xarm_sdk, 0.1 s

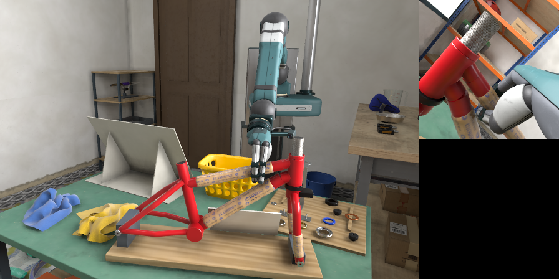R 798 -133 965, 48 -9 -87, 85 -19 49, 0, tips 18 36 121, 21 50 125, 5 40 122. Base. Camera 1470 -212 1234, -97 -5 -26, -6 100 2
arm.set_servo_cartesian([797.7, -133.1, 965.1, 150.7, -1.0, 78.0])
arm.set_gripper_position(0)
arm.move_thumb(18.2, 36.3, 120.6)
arm.move_index(21.0, 49.6, 125.4)
arm.move_middle(5.3, 40.4, 122.5)
base.move(0.0, 0.0, 0.0)

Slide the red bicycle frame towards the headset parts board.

arm.set_servo_cartesian([794.3, -132.3, 967.2, 150.3, -1.1, 78.1])
arm.move_thumb(18.2, 39.3, 120.6)
arm.move_index(21.0, 45.6, 124.4)
arm.move_middle(5.3, 39.4, 122.5)
base.move(-0.1, 0.0, 0.0)
